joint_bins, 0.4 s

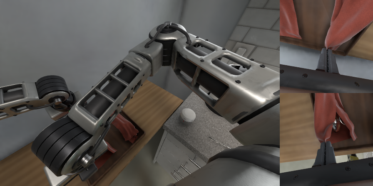R joints 95 -1 -101 123 -106 73 -76, 239 90 84, 15 20 -97, 40 -91 -13, 2. L joints 83 36 -95 111 -118 86 -78, 455 132 64, 32 12 -94, -40 92 -1, 2. Torso joints 483. Base. Head -22 45. Camera 115 -30 449, 66 -27 -71, -37 -93 0

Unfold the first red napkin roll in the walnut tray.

129 127 124 127 126 131 127 0 120 125 128 123 118 115 132 6 128 128 128 128 128 128
